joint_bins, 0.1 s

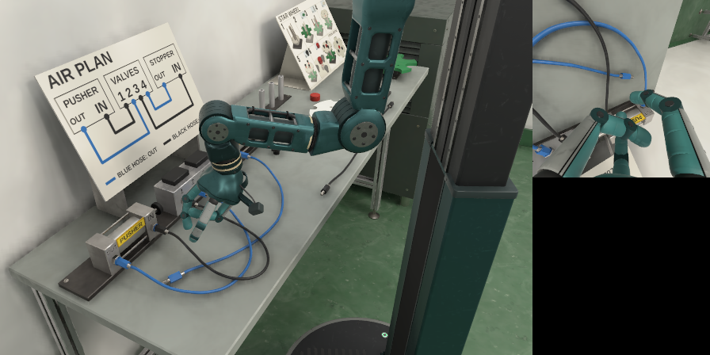R joints -11 -2 106 -3 -111 -17, 415 83 922, 48 24 -84, 75 39 54, 34, tips 0 29 106, 20 12 152, -20 12 152. Torso joints 835. Base. Camera 210 793 1534, 7 -83 -56, -100 -6 -3

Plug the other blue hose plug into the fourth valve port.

123 132 124 128 128 128 60 128 128 128 128 128 128 128 128 128 128 128 128 128
